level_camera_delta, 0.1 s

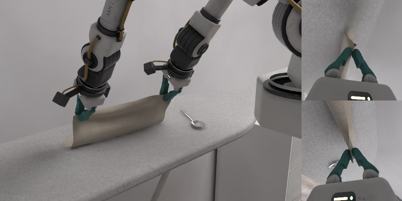R 40 322 1053, -32 84 44, -50 -54 67, 2. L -167 321 901, -32 84 44, -49 -55 68, 2. Camera 1299, 0 31 95, 100 1 0

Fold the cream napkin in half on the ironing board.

R519532473505501504498 L520533473505500503503
